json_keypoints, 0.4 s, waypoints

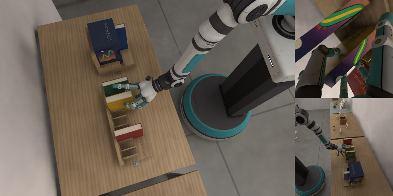R 761 145 135, 89 15 -42, -16 99 0, 43, tips 0 -29 147, 111 -36 131, 17 24 146, -17 24 147, -113 -36 129. Base. Camera 724 473 1039, -6 -34 -94, -99 14 2
{"arm": {"points": [653.5, 127.3, 185.6, 765.9, 113.9, 134.9, 755.7, 176.0, 134.9], "thumb": [0.0, -29.1, 146.8], "index": [110.9, -35.8, 131.1], "middle": [17.3, 23.8, 146.5], "ring": [-17.5, 24.2, 146.6], "little": [-112.5, -36.5, 129.2]}, "base": [0.0, 0.0, 0.000]}

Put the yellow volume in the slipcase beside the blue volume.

{"arm": {"points": [661.4, 127.0, 187.2, 771.7, 126.7, 136.3, 765.7, 162.8, 136.3], "thumb": [0.0, -10.9, 139.4], "index": [110.2, -36.0, 130.8], "middle": [8.4, 11.1, 141.1], "ring": [-8.5, 11.2, 141.1], "little": [-109.5, -35.5, 132.2]}, "base": [0.1, 0.1, 0.000]}
